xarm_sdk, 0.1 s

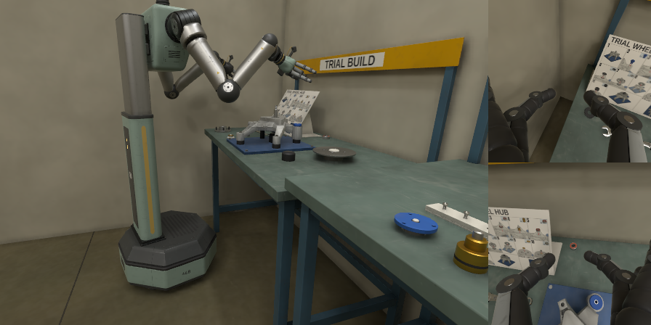R 613 -399 1117, 84 -5 -53, -6 -100 -1, 40, tips 0 -30 144, 23 103 129, 0 28 146, -23 99 133. L 613 191 1120, 85 6 -53, 7 -100 1, 39, tips 0 29 145, 23 -103 129, 0 -28 147, -23 -102 129. Base. Camera -435 -1480 1088, 53 80 -28, 84 -55 1
right.set_servo_cartesian([612.5, -398.5, 1116.8, -179.1, -57.7, -4.1])
right.set_gripper_position(273)
right.move_thumb(0.0, -29.9, 144.3)
right.move_index(23.0, 102.7, 128.9)
right.move_middle(0.0, 28.2, 146.3)
right.move_ring(-23.0, 98.6, 132.7)
left.set_servo_cartesian([613.1, 191.0, 1119.9, 178.8, -58.0, 5.2])
left.set_gripper_position(265)
left.move_thumb(0.0, 29.4, 144.6)
left.move_index(23.0, -102.7, 128.9)
left.move_middle(0.0, -27.6, 146.5)
left.move_ring(-23.0, -102.4, 129.1)
base.move(0.0, 0.0, 0.0)

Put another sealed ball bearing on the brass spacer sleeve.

right.set_servo_cartesian([611.9, -398.2, 1117.3, -179.1, -57.8, -4.1])
right.set_gripper_position(275)
right.move_thumb(0.0, -30.9, 144.2)
right.move_index(23.0, 102.3, 128.8)
right.move_middle(0.0, 28.3, 146.2)
right.move_ring(-23.0, 102.3, 129.1)
left.set_servo_cartesian([612.5, 191.4, 1120.2, 178.9, -58.1, 5.2])
left.set_gripper_position(264)
left.move_thumb(0.0, 29.1, 144.5)
left.move_index(23.0, -102.4, 129.6)
left.move_middle(0.0, -26.8, 146.4)
left.move_ring(-23.0, -102.3, 129.2)
base.move(14.1, 9.7, 4.4)
